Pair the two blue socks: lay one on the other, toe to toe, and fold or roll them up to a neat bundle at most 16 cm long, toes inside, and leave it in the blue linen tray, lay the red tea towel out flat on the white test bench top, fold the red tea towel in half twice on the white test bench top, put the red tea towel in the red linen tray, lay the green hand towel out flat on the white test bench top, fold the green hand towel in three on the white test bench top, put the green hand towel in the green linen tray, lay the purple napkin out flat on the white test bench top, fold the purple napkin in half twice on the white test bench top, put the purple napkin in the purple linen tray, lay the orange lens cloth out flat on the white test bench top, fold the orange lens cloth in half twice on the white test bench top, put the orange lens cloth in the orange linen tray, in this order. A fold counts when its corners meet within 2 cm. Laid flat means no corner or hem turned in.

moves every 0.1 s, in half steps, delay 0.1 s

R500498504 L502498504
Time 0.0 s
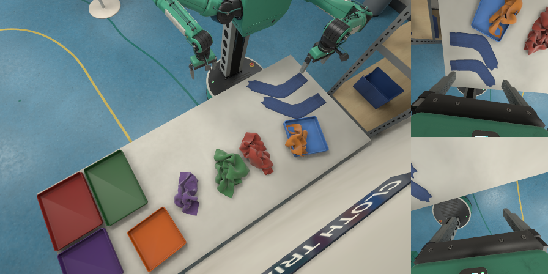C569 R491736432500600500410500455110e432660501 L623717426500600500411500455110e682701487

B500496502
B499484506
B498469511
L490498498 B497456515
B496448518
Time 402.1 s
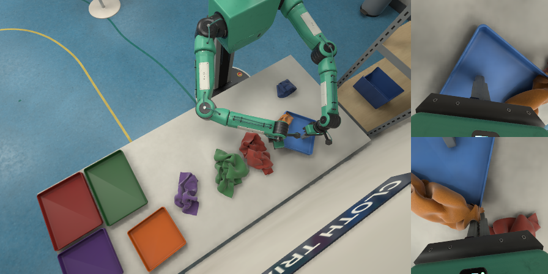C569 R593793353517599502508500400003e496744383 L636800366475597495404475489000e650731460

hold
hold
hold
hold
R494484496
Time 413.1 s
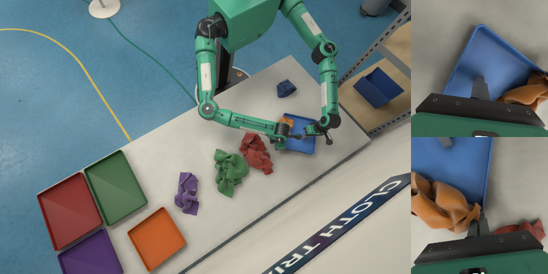C569 R596798353517598501507499400003e499746384 L638801366477597495403477488000e651731461

R500502504
R500510504500500500519 L498504506
L498496508
R500500504500500500524 L498482508
L498468506
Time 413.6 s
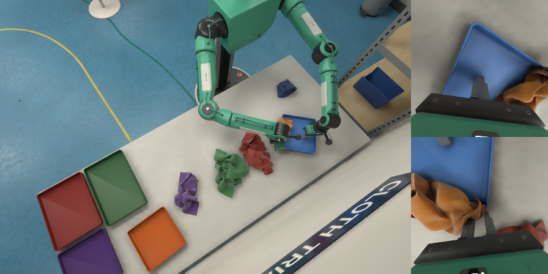C569 R597800353517598501507500400032e499747385 L638801366477597496403477488000e651731461

R496486502500500500509 L498460506
R490472502 L498460506
R482452502500500500519 L498462508
R474436504e480470490 L500464508
R474434514500506498510 L502468510500500498514
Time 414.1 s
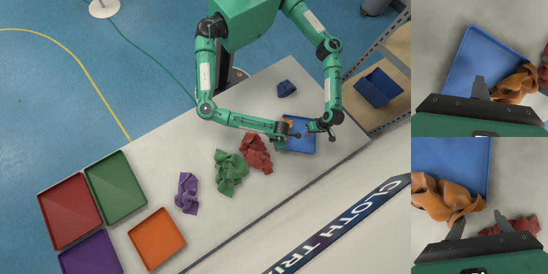C569 R594792354518598501507500400068e497745384 L637792367477597495403477488000e655727463

R480446530500516496500 L508474514500502496508
R486460542500524496508 L514480518500504494503
R488468548500528494500 L518484520502504490500
R488470552500530494509 L522486522502504488510e510480504
R488470552500530494500 L524488524502504488500
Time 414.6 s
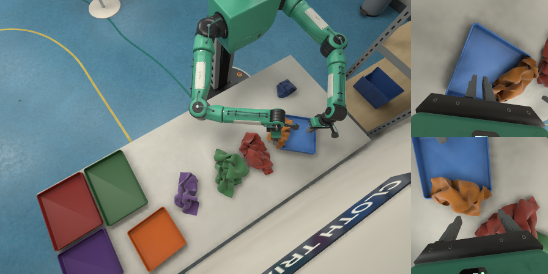C569 R589780362522598497488499401095e488741383 L640786371483599497402483491022e659723465

R490474546500526494505 L524488524502504488509
R494480536502520496500 L524490524502506488500
R496488524502512498500 L524490524502506488508
L524490524502504488500
R500496504 L522490522502504488505
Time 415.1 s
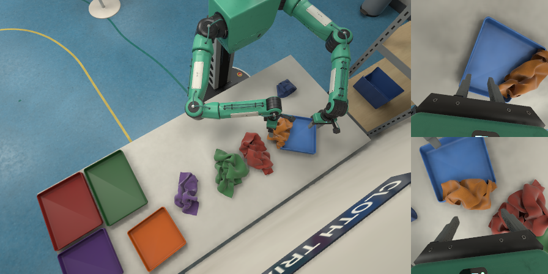C569 R587775371525597493470501405100e483741383 L647783377495600499400495495039e665717469

R500498502500500500500 L516492518502504492500
R500498502 L508494512500502494500
L504496506500500498500
hold
hold
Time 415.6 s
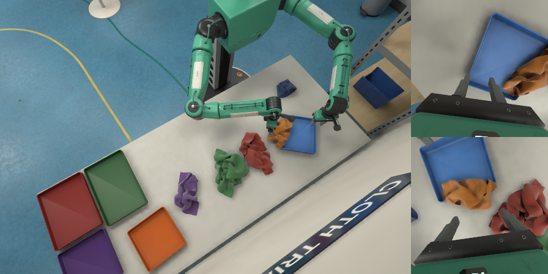C569 R587775371525597493470501405100e483741383 L650782379500600500400500497044e667716471

hold
hold
R498498508496504494500 L502504494500506500503
R498498516494508488505 L506512484500512500497
R496496522490510482500 L510520472500518498500
R496496528488512478500e464510510 L512526464498522498493
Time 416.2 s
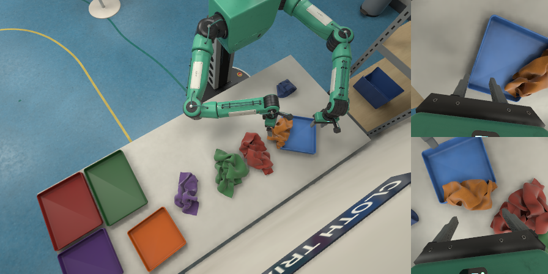C569 R587775374531594487465499406105e478743385 L651785375500600500400500505041e663718467

R496496530488516476500 L512534466498520500500
R496496532488516476500 L512538474498516500500
R496496532486514476500 L508546486500510498500
R496496530486514476500 L502548496
R496496530486516476500 L498542502e478522490
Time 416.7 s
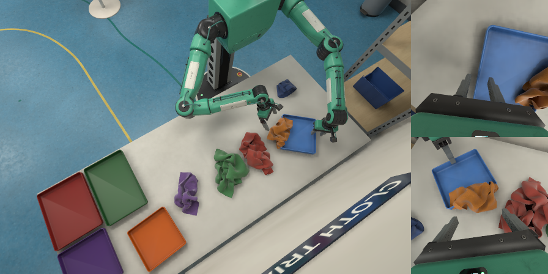C569 R585774381548583471452497412105e468747388 L653796369500600500401500517040e653725461

R496496532486516476504 L502528502498500500460e484514492
R496496532486514476500 L502512502
R496496530488514476500
R498496526490512480500 L498498504
R498498520492508486500
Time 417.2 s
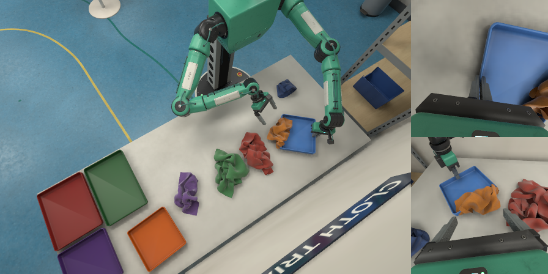C569 R584773389559567455440499420109e463755393 L653800369500600500401500517004e652727461

R500498512
hold
hold
hold
hold
R502500502496500496500 L504494508500494504500
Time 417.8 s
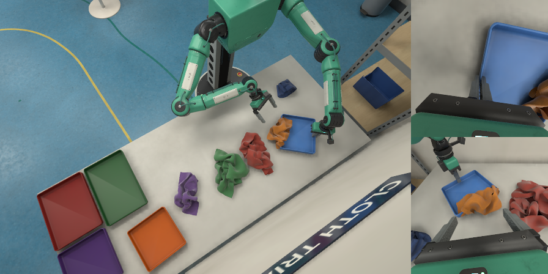C569 R584773390560564453439500421109e463756394 L653800369500600500401500517004e652727461

R506500502494500492500 L508488516500488508500
R508502502490500488500 L514480522500482516500
R512500502486500484500 L516472526500480522500
R512502500486500482500 L516474526502480524500
R512502500486500482500 L514476524502482526500
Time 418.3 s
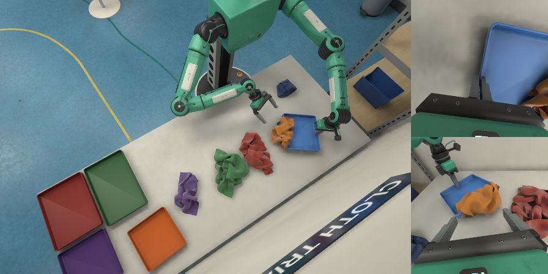C569 R586774389567552448439500421109e460761398 L657796373487599499401487501004e660726466

R512504498486500482500 L512480520500486530500
R512504500486500482500 L508482516498492532500
R512502500486500482500e494524520 L506482514496496532500
R512502500486500482500e496524520 L506482512496494532500
R514504498486498482500e498526520 L506484512498494534500
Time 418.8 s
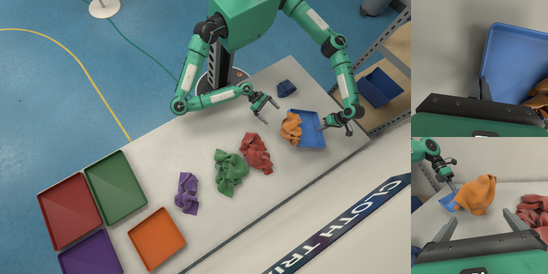C569 R590775389574533442439500421109e458768403 L659792377461592496408461494004e665730471

R516504494486498482500e498526520 L504484514498496534500
R520502488488494482500 L502484512496496532500
R522502484488490484500 L504484512496494530500
R518504486490490488500 L502486512498496526500
R514502490494492492500 L502488510498498520500
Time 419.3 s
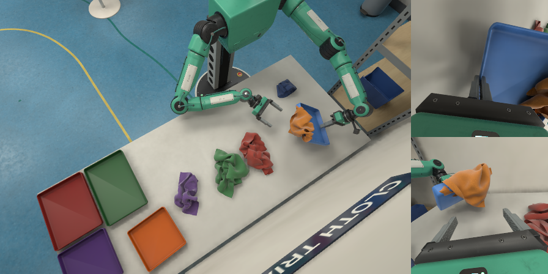C569 R595777385582516444444500417109e458773407 L661789379437578492423437491004e664733471

R508500496 L498492508
R502498500498498498500 L498494508500498506500
hold
hold
hold
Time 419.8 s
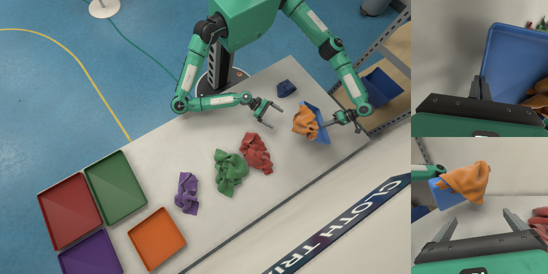C569 R596777384583513446446500416109e458773408 L661789380434575491426433491004e664734471

L498496504
hold
hold
hold
hold
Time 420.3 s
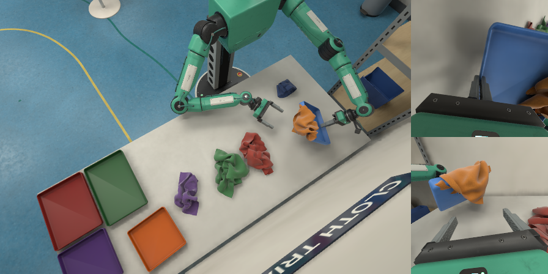C569 R596777384583513446446500416109e458773408 L661789379434575491426433491004e663734470

hold
R486492500504500506500
R470484498508502512492
R454476494514504518500
R444472492518504524495
R440470490518504526500
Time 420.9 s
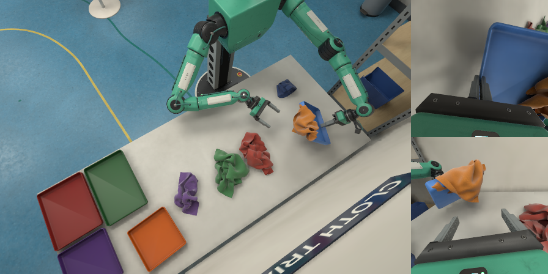C569 R587773382579529446444501417096e451761403 L661789379434575491426433491004e663734470

R438472492518504526494
R438470492518504528500
R438470490518504528495e468418486
R436470488520504526500e468424492
R436472486520504526495e470434498
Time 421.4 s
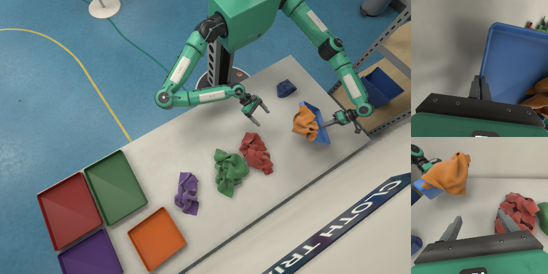C569 R572766380568553450441500419085e443744399 L661789379434575491426433491004e663734470

R438476482520504528500
R440478476518504526500
R440482470520506526500
R442486466522506524497
R442488458522508524507
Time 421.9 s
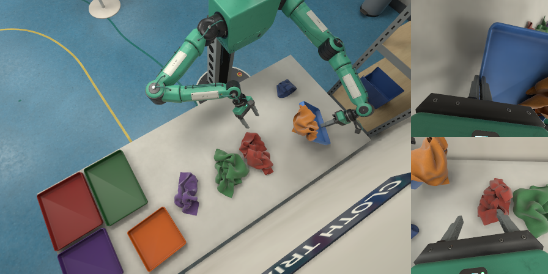C569 R555761373551576459437500422077e435729400 L661789379434575491426433491004e663734470

R442492454522508524500
R442492452522506524500
R442494450522506524497
R442494450520508524500
R442494450520508524497
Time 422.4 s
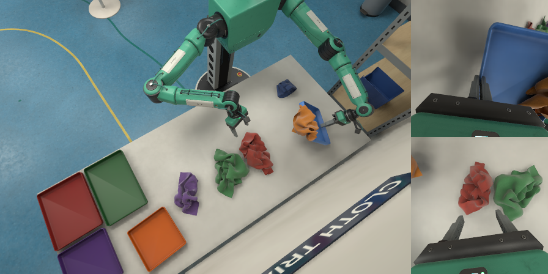C569 R538759358528593476432502427074e435724399 L661789379434575491426434491004e663734470

R442494450520506524500
R442494450522506524500e526492480
R442496450522508524500e530492478
R444496452520508524497e534496478
R456496462516506520507e532498480
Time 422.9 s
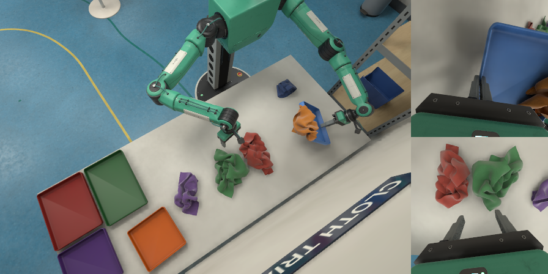C569 R524759345509599493427501431070e439723396 L661789379434575491426434491004e664735471

R468496472510504514500
R484496486504502508500
hold
hold
R500498504
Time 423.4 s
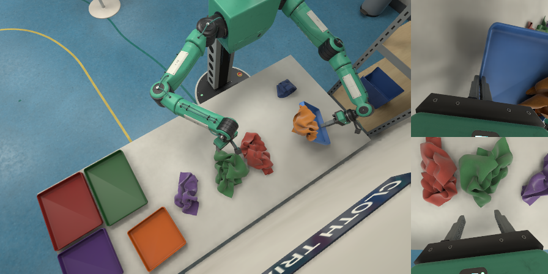C569 R518758340500600500426500433070e444722393 L661789379434575491426433491004e663734470

hold
hold
hold
L490486508498504498500
L478476510498510490500
L466466512500514482500
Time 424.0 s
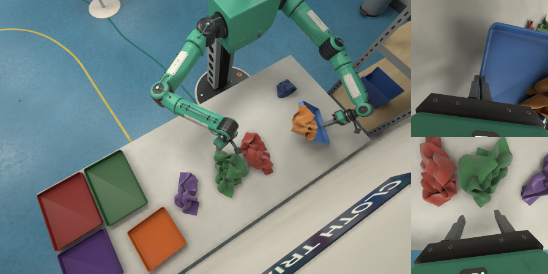C569 R518759339500600500426500433070e443722393 L660788379436576492424436492004e664734471

L456460512500516478500
L452456512498518478500e512462502
L454454512498518478500
L454458512500518476500
L452464514500520476500
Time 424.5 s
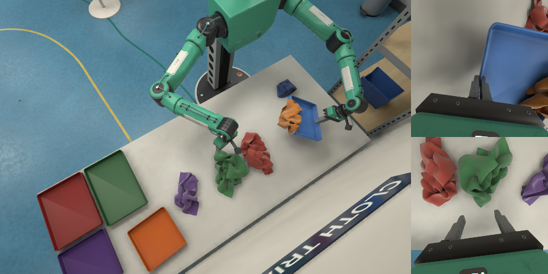C569 R518759340500600500426500433070e443722393 L647778382458591501410458507004e671723475

L444468514498524482500
L438474516498526490500
L430484516496528494500
L426488514496530496500
L424490516496532496500e476490474
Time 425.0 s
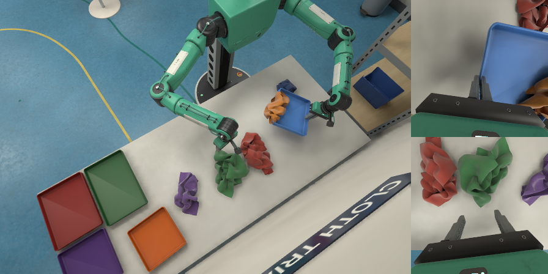C569 R518759340500600500426500433070e443722393 L630773385472596507410471531004e668719472

L424490516496532496500
L424490516496532496500
L424488516496532498500
L422492516498530498500
L424492516498530496500
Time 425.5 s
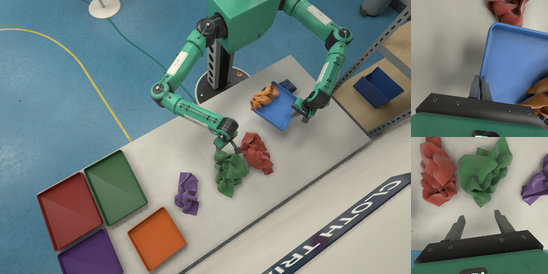C569 R518758340500600500426500433070e444723393 L609771388480597510422478558004e662716467

L424492518498532496500e460490470
L424492518498532496500
L424492516498532496500
L426494516498530496500
L440490512498524496500
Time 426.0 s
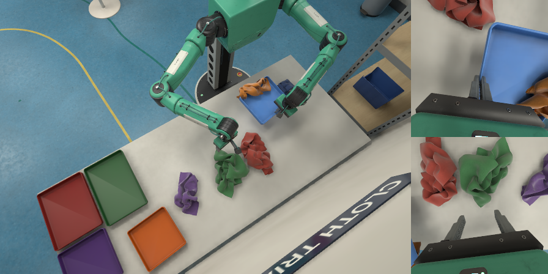C569 R518759340500600500426500433070e444722393 L591771392489599512439484578004e654714461

L458492510498518498500
L478492508
L494494506502502502500
hold
hold
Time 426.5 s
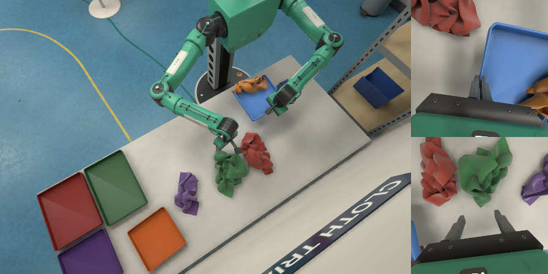C569 R518759340500600500426500433070e444722393 L583770393492599511447486584004e648713458

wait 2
L500496504
hold
B497500500
B493500500
B493500500
hold
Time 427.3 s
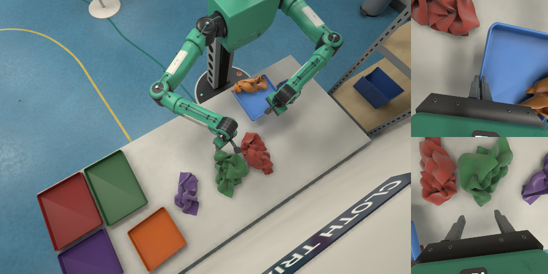C569 R517758341500600500426500433070e442722395 L582770395492599511447486584004e647713459

L502496502502500500500
B498500500
B497500500
B496500500
B495500500
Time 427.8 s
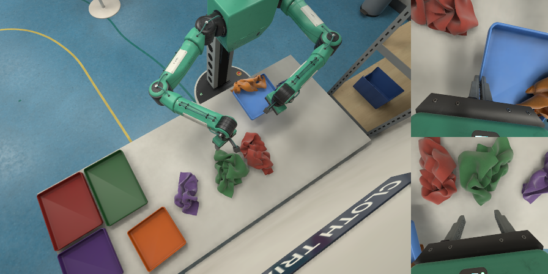C569 R517759342500600500426500433070e442722396 L582770395493599512447486584004e646713460

B494500500
B493500500
B492500500
B491500500
B491500500
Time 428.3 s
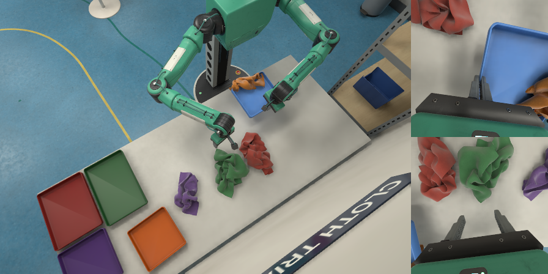C569 R514759345500600500426500433070e440722399 L580770399493599512447486584004e645713463

B491500500
B490500500
B489500500
B489500500
B489500500
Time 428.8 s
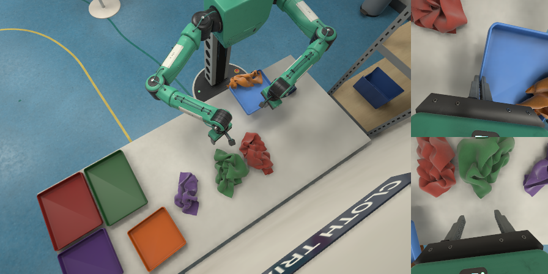C569 R511759350500600500426500433070e437722404 L576770404493599512447486584004e641713468

B489500500
B489500500
B490500500
B490500500
B490500500
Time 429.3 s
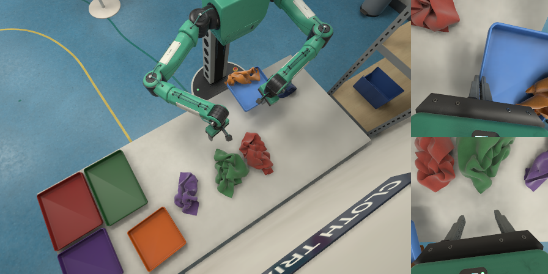C569 R508759355500600500426500433070e434722409 L573770408493599512447486584004e638713473

B490500500
B491500500
B492500500
B492500500
B493500499
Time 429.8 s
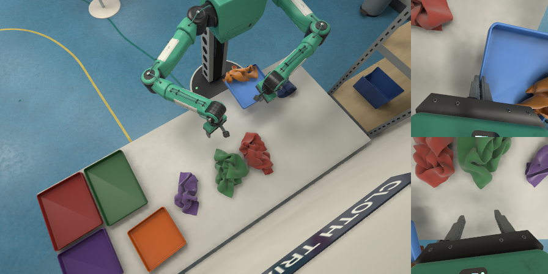C569 R506759359500600500426500433070e432722412 L571770412493599512447486584004e636713476

B494500500
B495500500
B496500500
B497500500
hold
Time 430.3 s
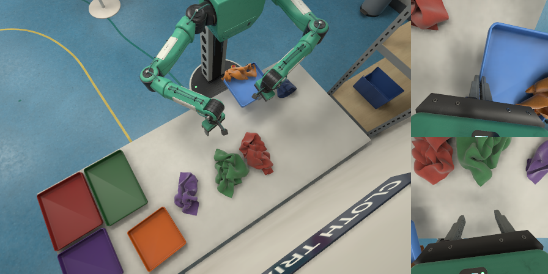C569 R504759361500600500426500433070e430722415 L569770415493599512447486584004e634713479

hold
hold
B499500500
hold
B499500500
